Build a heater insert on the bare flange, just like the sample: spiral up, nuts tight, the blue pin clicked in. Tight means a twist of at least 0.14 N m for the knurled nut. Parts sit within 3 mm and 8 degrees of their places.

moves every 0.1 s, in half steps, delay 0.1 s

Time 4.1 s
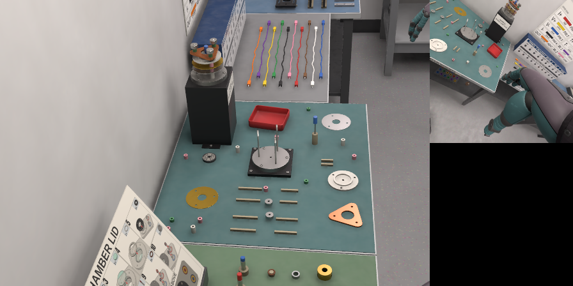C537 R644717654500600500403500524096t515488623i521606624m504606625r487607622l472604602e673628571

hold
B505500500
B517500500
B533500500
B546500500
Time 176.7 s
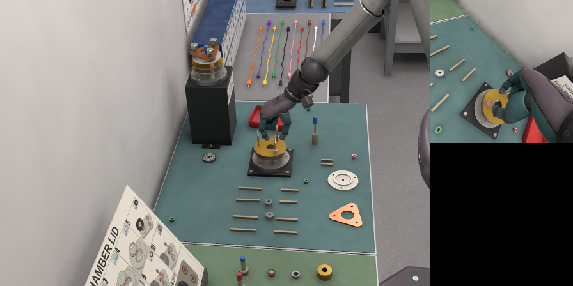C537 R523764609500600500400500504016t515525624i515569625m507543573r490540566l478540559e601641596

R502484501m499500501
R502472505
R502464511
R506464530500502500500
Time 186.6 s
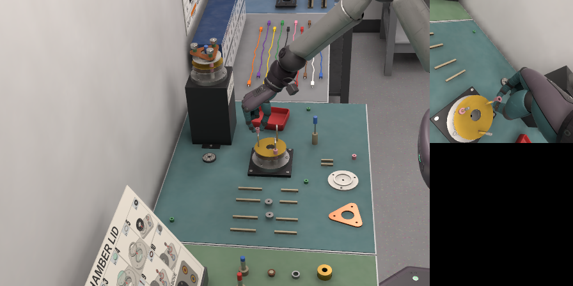C537 R511763619500600499401500484001t515535624i516557625m507545563r489542556l478542551e592648599

R502506501
R502506501
R502506501
R502506501
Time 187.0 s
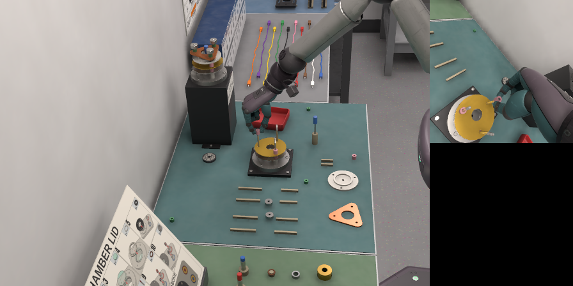C537 R511764619500600499401500484001t515535624i516557625m507545563r489542556l478542551e591648599

R503504499
R503502499
hold
hold
Rt500507498i501493498
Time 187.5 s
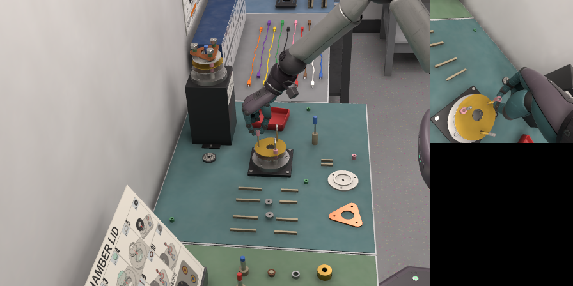C537 R511765619500600499401500484001t515535624i516557625m507545563r489542556l478542551e591649600

Rt500502499i500498499
R502498501t500499500i500501500
Rt500497500i499503500
Rt500495500i499505500
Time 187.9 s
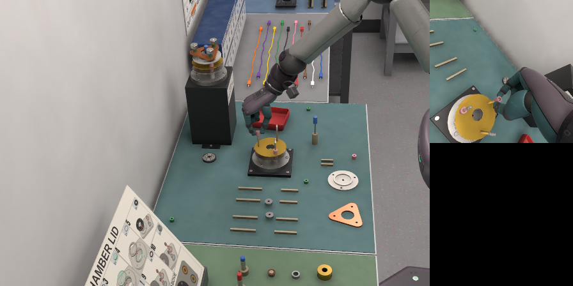C537 R511765619500600499401500484004t515533624i516559626m507545563r489542556l478542551e591649600

Rt500491500i499510500m500499505r500500503l500499504
Rt500494500i499507500m500499504r500499504l500499503
Rt500497500i500504500m500499508r500498507l501498506
Rr500500504l500499503
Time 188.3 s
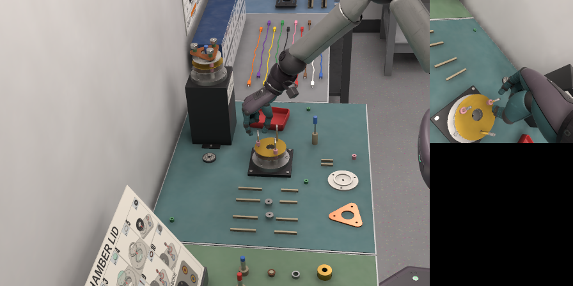C537 R511765619500600499401500484014t515526624i515567626m507543568r490541560l478540555e591649600

Rm500501504r500500504l500500503
Rt500499500i500501500m500500502l500500502
R503494499m500500502r500500502
R503492499
Rm499500502r500499501l501500501
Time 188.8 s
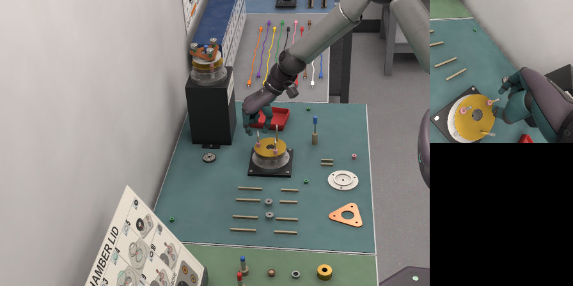C537 R511764619500600499401500484015t515525624i515568626m507543572r490541565l478540558e591648599

R502496501
Rr500499501
R502498501
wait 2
R502492501
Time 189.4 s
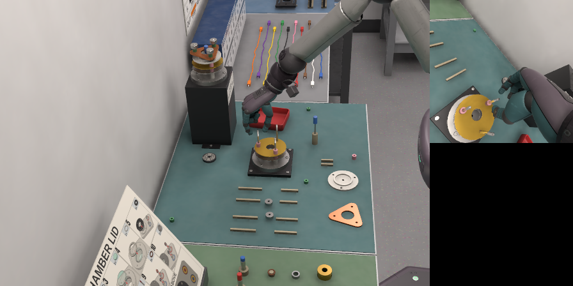C537 R511764619500600499401500484015t515525624i515569626m506543574r490540566l479540559e591648599

R503482499
R507470498
R514462497500498500500
R534464495500494500500
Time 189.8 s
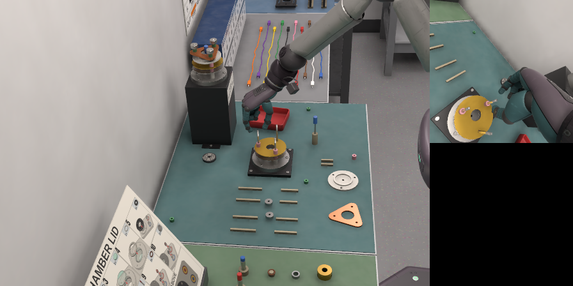C537 R512760619500600500401500484016t515525624i515569626m506543574r490540566l479540559e593646597

R557470491500490500500
R582480485500486500500
R598490482500484500500
R609498482500482500500
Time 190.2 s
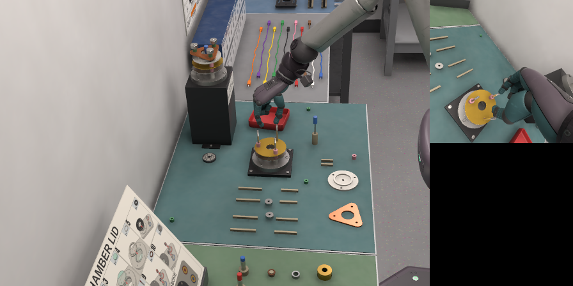C537 R524756617500600500403500477016t515525624i515569626m506543574r490540566l479540559e602640596

R610504485500480500500e552476498
R609512488500480500500
R608518495498478499500
R609522499498478499500
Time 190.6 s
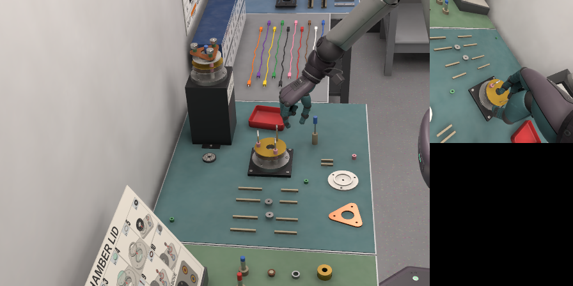C537 R543757615499600500406499465016t515525624i515569626m506543574r490540566l479540559e611636597

R610522502499478497500
R608524501501478498500
R606528502501478498500
R601538503500482500500
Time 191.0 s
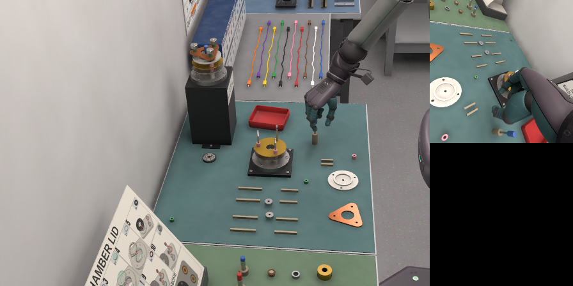C537 R562762615500600500412500453016t515525624i515569626m506543574r490540566l479540559e617635599

R595550503498486499500
R587562502
R574570501
R559570502
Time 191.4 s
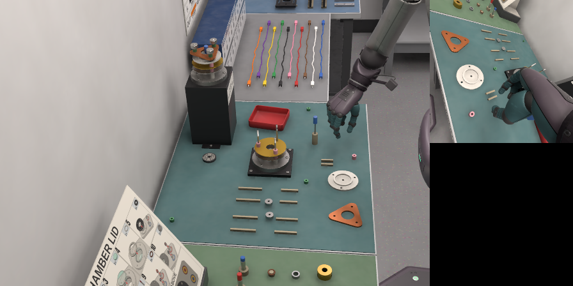C537 R577772616500600499415499447016t515525624i515569626m506543574r490540566l479540559e617639608

R544568501e480540565
R528558500
R513548498
R504532499
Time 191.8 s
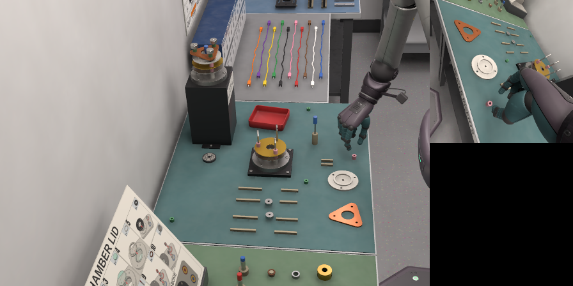C537 R583783616500600499415500447016t515525624i515569626m506543574r490540566l479540559e613646619

R502518501
hold
R501502498
R501500498
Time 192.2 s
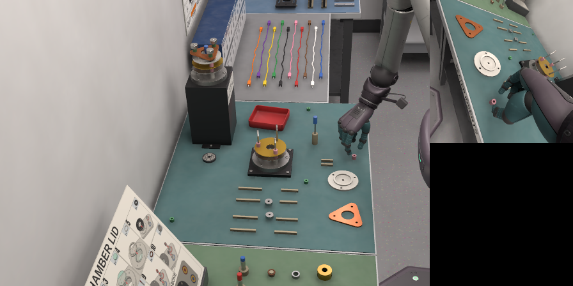C537 R583786616500600499415500447016t515525624i515569626m506543574r490540566l479540559e613648621

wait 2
R502506501
R501516503
R501524503
R501528503
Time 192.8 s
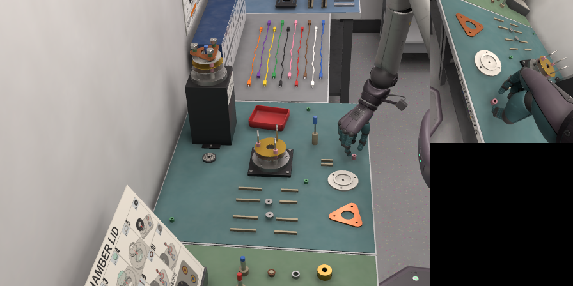C537 R583788616500600499415500447016t515525624i515569626m506543574r490540566l479540559e612650624

R502526501
R502520501
R501510498
R501504498
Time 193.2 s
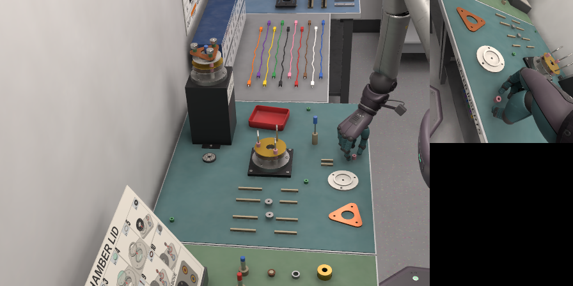C537 R583792617500600499415500447016t515525624i515569626m506543574r490540566l479540559e611653627

hold
hold
Rt500504500i500494500
hold
Ri500494500
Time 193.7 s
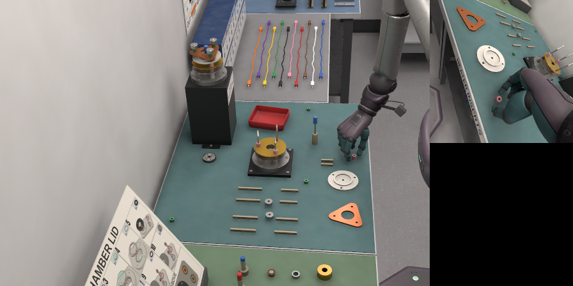C537 R583792617500600499415500447011t515528624i515565626m506543574r490540566l479540559e611653627

Rt500503500i500493499
Rt500503501i501494500
Rt500503500i501494500
Rt500504500i501495500
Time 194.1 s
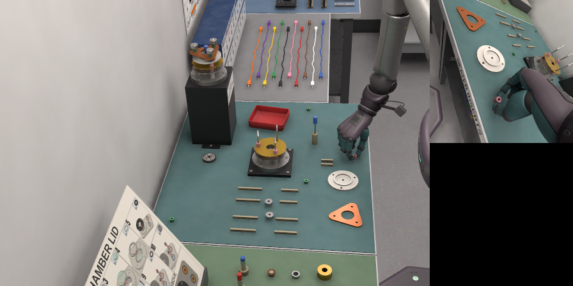C537 R583792617500600499415500447005t515531625i516558626m506543574r490540566l479540559e611653627

Rt500506500i500494500
Rt500503499i500496499
Rt501507498i501493497m500500498r500500499l500500499
Rt501511496i502489495m501500497r500500497l500500497
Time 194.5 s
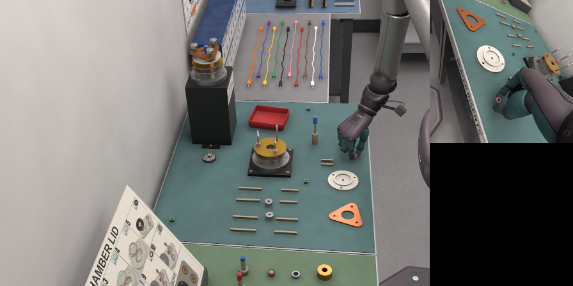C537 R583792617500600499415500447003t515532625i516556626m506543574r490540566l479540559e611653627

Rt501509497i501492496
Rt501505498i501496498m500500497r500500497
Rt500504499i500497499m500500497r500500497l500500498
Rm500500497l500501498
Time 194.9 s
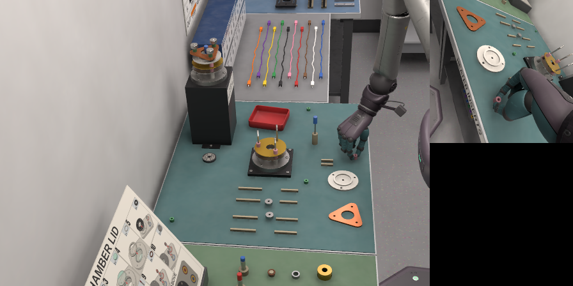C537 R583792617500600499415500447002t515533624i516556625m506544570r490540562l479540556e611653627

Rr500501498
hold
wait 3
Rt500502499i500498499
Rt500499500i500499500
